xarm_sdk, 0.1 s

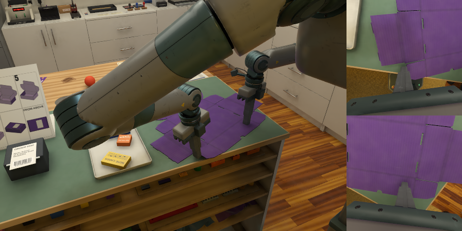R 438 -117 15, -1 6 -100, 19 -98 -6, 0. L 390 178 19, 3 -19 -98, 19 -96 20, 0. Base. Camera -184 626 662, 71 -44 -55, -54 -84 -3
right.set_servo_cartesian([438.5, -116.9, 14.8, -176.4, 0.0, 10.8])
right.set_gripper_position(0)
left.set_servo_cartesian([390.2, 178.3, 19.3, 168.7, 0.3, 10.9])
left.set_gripper_position(0)
base.move(0.0, 0.0, 0.0)

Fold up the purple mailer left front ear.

right.set_servo_cartesian([445.9, -115.2, 5.7, -176.1, -0.1, 10.8])
left.set_servo_cartesian([392.6, 167.2, 34.2, 167.9, 0.4, 10.9])
left.set_gripper_position(33)
base.move(-0.1, 0.3, 0.0)
